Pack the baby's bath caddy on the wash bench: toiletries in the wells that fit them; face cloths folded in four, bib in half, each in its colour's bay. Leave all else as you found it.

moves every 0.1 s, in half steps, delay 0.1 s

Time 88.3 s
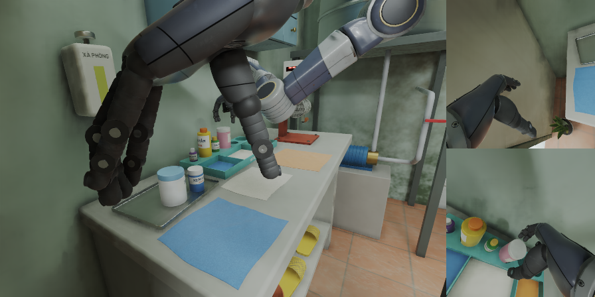C517 R502538477500600500424500566073t515503625i524591625m506590625r490541566l478539559e538518390 L495518289500600500600500506096t515512623i521394624m504394625r487393622l472396602e555500228

R512514401498484499500
R498516400498486499500
R485520399498486499500
R474518403498484499500
R467514407497484500500e535516448
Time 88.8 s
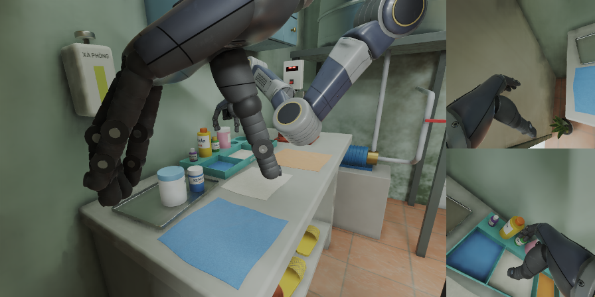C517 R502543452500600500417500555073t515503625i524591625m506590625r490541566l478539559e546526375 L496518289500600500600500506096t515512623i521394624m504394625r487393622l472396602e555500228

R463512409499486502500e532510451
R460512409500486500500e530510457
R457514409498484499500
R455516412500484500500
R456518414500486500500
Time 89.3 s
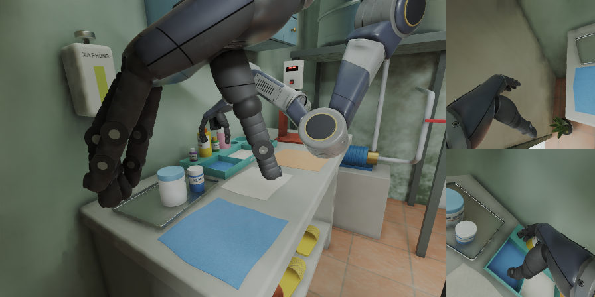C517 R490547423501600500409501541073t515503625i524591625m506590625r490541566l478539559e558531361 L496518289500600500600500506096t515512623i521394624m504394625r487393622l472396602e555500228

R459518413499486502500
R463516417499486502500
R470514428500488500500e511496478
R478518449500492500500
R485522471
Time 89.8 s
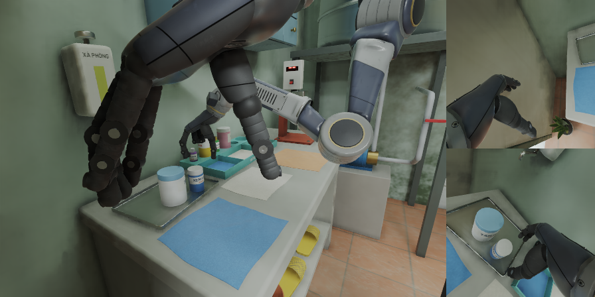C517 R480552403501600500405501530073t515503625i524591625m506590625r490541566l478539559e563531356 L496518289500600500600500506096t515512623i521394624m504394625r487393622l472396602e555500228

R494514489499498502500
R500504497
hold
hold
hold
hold
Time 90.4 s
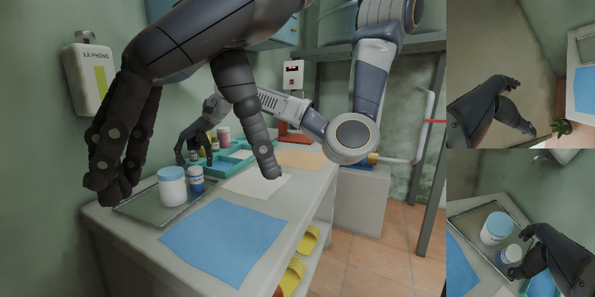C517 R477555398500600500404500528073t515503625i524591625m506590625r490541566l478539559e564532355 L496518289500600500600500506096t515512623i521394624m504394625r487393622l472396602e555500228

R502500504
R503500505
hold
hold
hold
R500514500t500504500i500495500m500495500
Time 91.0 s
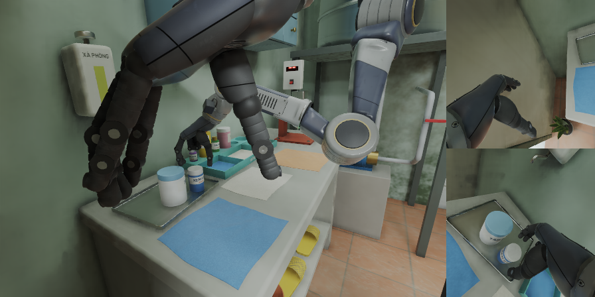C517 R478555399500600500404500528073t515503625i524591625m506590625r490541566l478539559e564532355 L496518289500600500600500506096t515512623i521394624m504394625r487393622l472396602e555500228

R499528502
R499530502t500504500
R502524501t500503500
R502512501t500510500i499495500m500495499r500500498l501500499
Rt500503500i500498500m500498500r500500499l501500500
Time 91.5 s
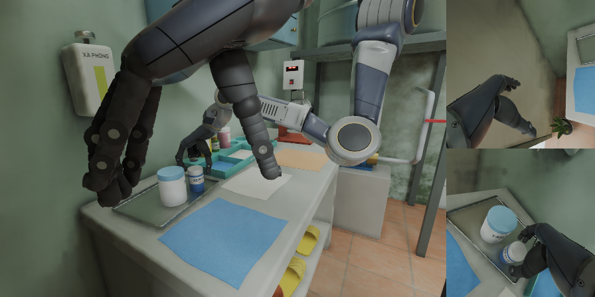C517 R477561399500600500404500528063t516508625i524586625m506585625r490541566l478539559e566534357 L495518289500600500600500506096t515512623i521394624m504394625r487393622l472396602e555500228

Rt499499500i500501500m500501500r500499500
R503500500r500500501l500500501
Rt500504500i500495500m500496500
Rt500511500i500488500m500488500
R502498501t500512500i500488500m500488500
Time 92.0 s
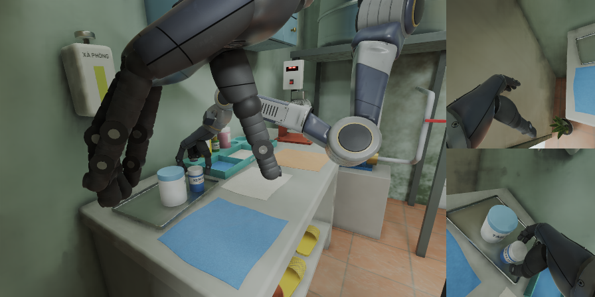C517 R477562399500600500404500528050t515514625i524579626m506579625r490540566l479539560e567534357 L496518289500600500600500506096t515512623i521394624m504394625r487393622l472396602e555500228

Rt500511500i500488500m500488500
Rt500499500i500499500m500501500
Rt501508498i499496499m500498499r500500499l500500499
Rt502518496i499493498m500495498r500500497l500500497
Rt502523495i499489498m500490497l501500497
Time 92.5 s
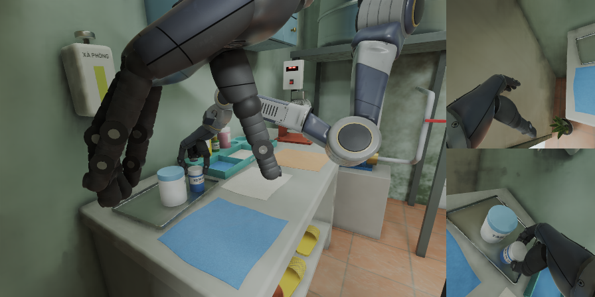C517 R477562399500600500404500528040t515519624i524574626m506573625r490540565l479539558e567534357 L495518289500600500600500506096t515512623i521394624m504394625r487393622l472396602e555500228

Rr500500497
Rt501523494i498486497m500488496r500500497l501501498
R503494500l500500498
R504476501r500500497l500500498
R508456507500502500500t502523494m500489497l500500498
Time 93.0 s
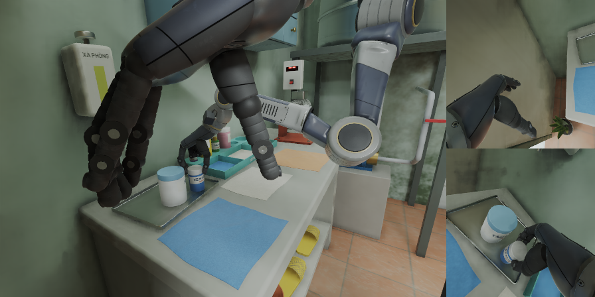C517 R477559399500600500404500528038t515520624i524574626m506573625r491540561l479540555e566533357 L495518289500600500600500506096t515512623i521394624m504394625r487393622l472396602e555500228

R519446530500504500500r499500497l500501498
R532448555500508500500
R542468574500510500500t503523495i498486497r500501498l500501498e477492511
R550490586500512500500e483498517
R551500587498514499500
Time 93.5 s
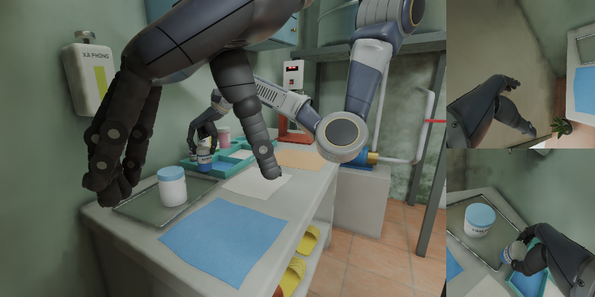C517 R486550415500600500407500536038t515520624i524574626m506572625r490541557l478541552e561532359 L496518289500600500600500506096t515512623i521394624m504394625r487393622l472396602e555500228

R551500587498514499500r499501499l500501499
R551498585500512500500
R554496584503512500500
R554498584501514498500t502523494r500502499
R554502584500514500500e475492534
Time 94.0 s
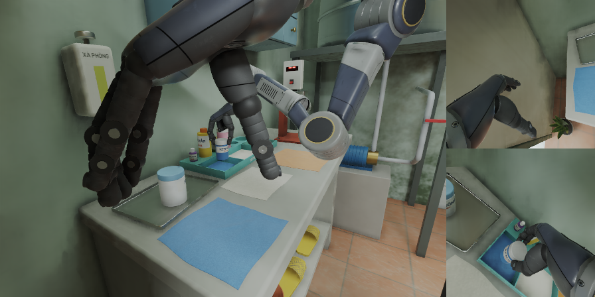C517 R500550439501600500412501548038t515520624i524574626m506572625r490542556l478542551e556532368 L496518289500600500600500506096t515512623i521394624m504394625r487393622l472396602e555500228

R551502587500514500500
R550502592500514500500
R548500590502512501500
R547498589502512501500
R547500586500514500500e474480557
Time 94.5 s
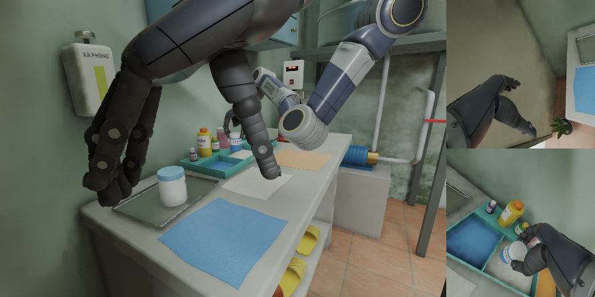C517 R514550464500600499419501558038t515520624i524574626m506572625r490543556l478542551e548529383 L495518289500600500600500506096t515512623i521394624m504394625r487393622l472396602e555500228

R548500585501514498500e478478558
R537498588503514500500e480474562
R519496591502514501500
R490496590500514500500
R466498587503514500500
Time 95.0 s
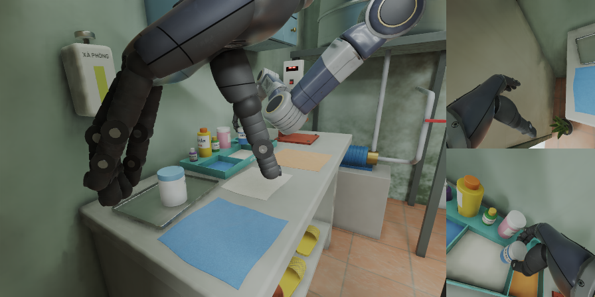C517 R520550489501600499427501569038t515520624i524574626m506572625r490543556l478542551e542520401 L496518290500600500600500506096t515512623i521394624m504394625r487393622l472396602e555500228

R458502578503512500500
R462504565502510501500
R474510541502506501500
R486514519502504501500
R493510505
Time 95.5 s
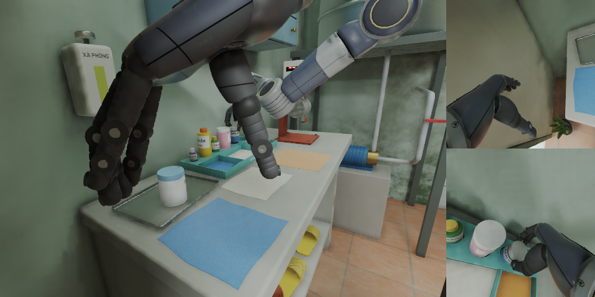C517 R512553505501600499433502574038t515520624i524574626m506572625r490543556l478542551e541513413 L495518290500600500600500506096t515512623i521394624m504394625r487393622l472396602e555500228

hold
hold
hold
hold
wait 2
R501496496
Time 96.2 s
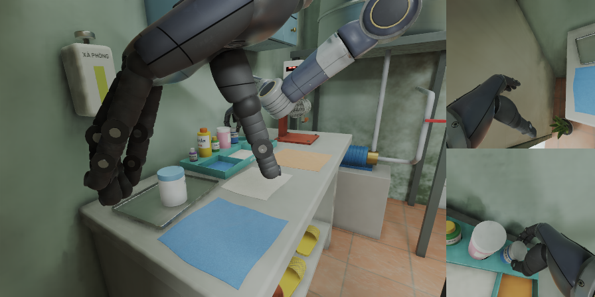C517 R511554505500600499433501574038t515520624i524574626m506572625r490543556l478542551e541514412 L495518290500600500600500506096t515512623i521394624m504394625r487393622l472396602e555500228

hold
hold
hold
R502498501
R502498507
R501500508
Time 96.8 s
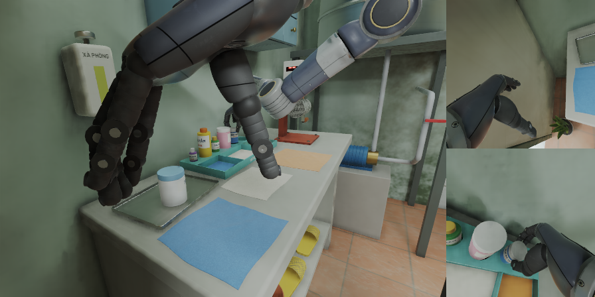C517 R511554505501600499433501574038t515520624i524574626m506572625r490543556l478542551e541514412 L495518290500600500600500506096t515512623i521394624m504394625r487393622l472396602e555500228

R499504504
R500506500
R503506497
R503506497
R501508498
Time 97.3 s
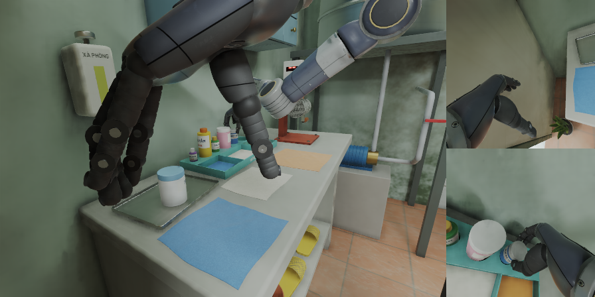C517 R511556506500600499433501574038t515520624i524574626m506572625r490543556l478542551e542514413 L495518290500600500600500506096t515512623i521394624m504394625r487393622l472396602e555500228

R501508498t503523494
R503508497
R503508497
R501508498
R501508498e497498497
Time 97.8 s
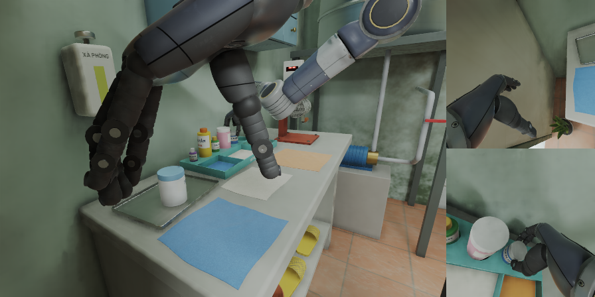C517 R511559506501600499433501574038t516520624i524574626m506572625r490543556l478542551e543515413 L495518290500600500600500506096t515512623i521394624m504394625r487393622l472396602e555500228

R501508498
R500504497
R501502498
hold
hold
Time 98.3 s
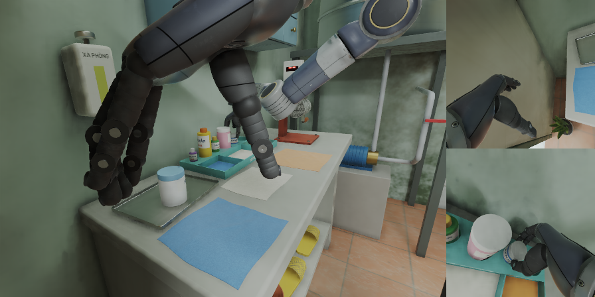C517 R511561506500600499433501574038t516520624i524574626m506572625r490543556l478542551e542515413 L495518290500600500600500506096t515512623i521394624m504394625r487393622l472396602e555500228

Rt502521495i498487497m500491498
Rt501510498i499494499m500496499
Rt500499500i500501500m500501500
Rt500498500i500502500m500502500
Rt500498500i500503500m500503500
Rt500497500i500504500m500504500
Rt500492500i500508500m500509500r500499502l500499501
Rt500485500i500515500m500516500r500498506l501498505
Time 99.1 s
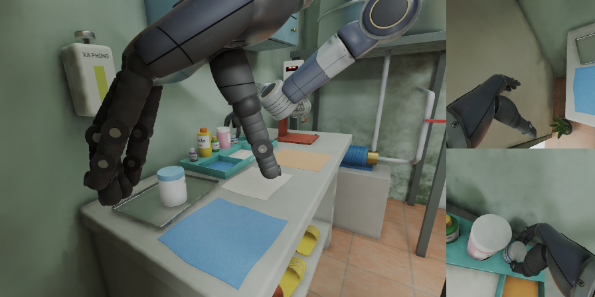C517 R510561506500600499433501574047t516516624i525578626m506577625r490543556l478542551e542515413 L495518290500600500600500506096t515512623i521394624m504394625r487393622l472396602e555500228

Rt500480500i499519500m500520500r500499504l500499504
Rr500497504l501498504
Rr500498504l501498503
Rt499499500l501499503
hold
